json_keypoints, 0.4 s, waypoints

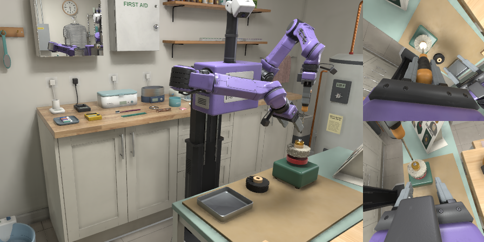R 486 -52 307, 2 70 -71, 100 -2 0, 60. L 454 73 394, 1 0 -100, 43 -90 1, 30. Base. Camera 1137 -1088 657, -77 56 -29, 58 81 2
{"right": {"points": [483.7, -136.9, 392.6, 445.8, -51.5, 307.4, 525.9, -53.5, 307.4]}, "left": {"points": [453.0, 73.2, 514.0, 465.1, 50.3, 394.2, 443.3, 95.3, 393.8]}, "base": [0.0, 0.0, 0.000]}

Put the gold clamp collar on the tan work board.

{"right": {"points": [468.4, -32.2, 408.9, 429.6, 6.3, 294.8, 509.6, 4.5, 295.1]}, "left": {"points": [440.0, 178.3, 504.9, 449.6, 160.3, 384.9, 429.8, 196.3, 384.9]}}
